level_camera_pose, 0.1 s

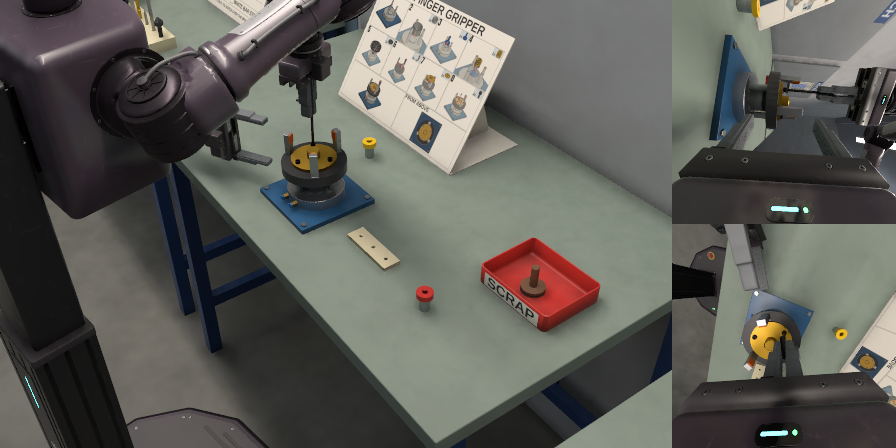R -87 778 1320, -1 100 0, 52 1 85, 4. L -185 856 1336, 89 0 -46, 0 -100 0, 86. Base. Camera 963, -3 63 78, 100 4 0
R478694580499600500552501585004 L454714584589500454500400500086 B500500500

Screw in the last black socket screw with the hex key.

R479695580500600500587500549000
